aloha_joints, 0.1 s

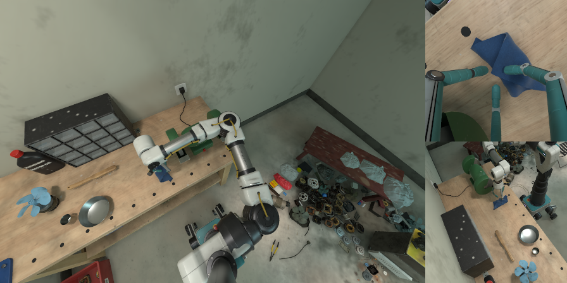R joints 106 20 -92 111 99 -88 66, 515 54 933, 0 0 -100, 91 42 0, 31, tips 0 -22 200, 19 11 200, -19 11 199. Torso joints 279. Camera 119 -39 1786, 42 -25 -87, -52 -85 0
[1.847, 0.344, -1.605, 1.933, 1.732, -1.535, 1.148, 0.18, 0.000, -0.022, 0.200, 0.019, 0.011, 0.200, -0.019, 0.011, 0.199, 0.279]

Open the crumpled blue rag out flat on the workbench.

[1.810, 0.345, -1.635, 1.945, 1.682, -1.505, 1.158, 0.18, 0.000, -0.021, 0.200, 0.020, 0.011, 0.199, -0.019, 0.011, 0.200, 0.279]
